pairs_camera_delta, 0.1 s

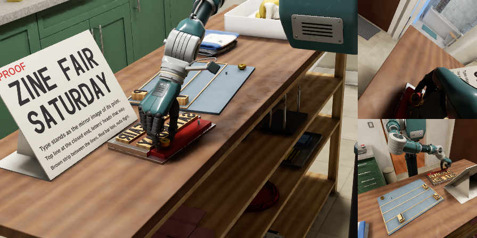R -34 49 1398, 4 91 41, -60 36 -72, 19, tips 15 23 124, 15 71 125, 6 43 74, -10 40 66, -21 39 59. Base. Camera 664, -5 -91 -41

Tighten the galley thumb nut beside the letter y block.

position x=-1 y=-1 z=+1 rotation rx=-0.6 ry=-9.5 rz=-4.4 grip=-1 thumb thumb_x=+0 thumb_y=+0 thumb_z=+0 index index_x=+0 index_y=-1 index_z=+0 middle middle_x=+0 middle_y=+0 middle_z=+0 ring ring_x=+0 ring_y=+0 ring_z=+0 little little_x=+1 little_y=+0 little_z=-1 | base forward=+0 left=+0 turn_left=+0.0
